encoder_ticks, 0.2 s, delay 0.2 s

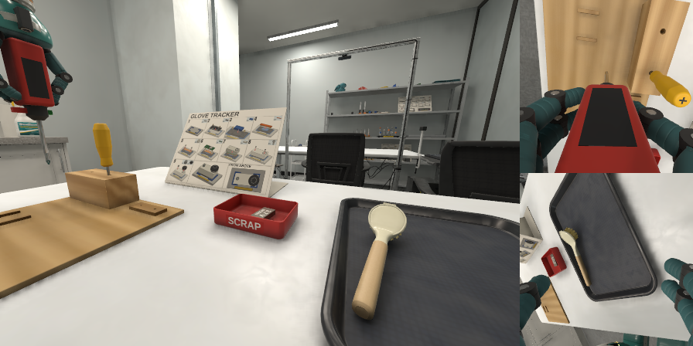R joints 135 116 -98 124 -50 58 -42, 436 -258 963, 23 60 -77, -27 -72 -64, 109, tips 0 -64 145, 12 63 146, -12 62 147. L joints 115 143 -77 96 -69 106 -4, 238 620 1002, 1 -6 -100, 97 23 0, 35, tips 0 27 144, 12 -26 146, -12 -25 146. Torso joints 354. Base. Head 34 12. Camera 168 53 930, 81 55 -20, 57 -82 0
3583,3363,932,3458,1483,2706,1575,109,0,-64,145,12,63,146,-12,62,147,3355,3670,1177,3137,1263,3253,2008,35,0,27,144,12,-26,146,-12,-25,146,354,0,0,2048,2440,2179

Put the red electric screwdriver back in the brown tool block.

3582,3362,930,3457,1483,2705,1573,109,0,-64,145,12,63,147,-12,62,147,3289,3582,1161,2915,1237,3227,1830,21,0,-2,132,12,-3,138,-12,-3,138,354,0,0,2048,2439,2180
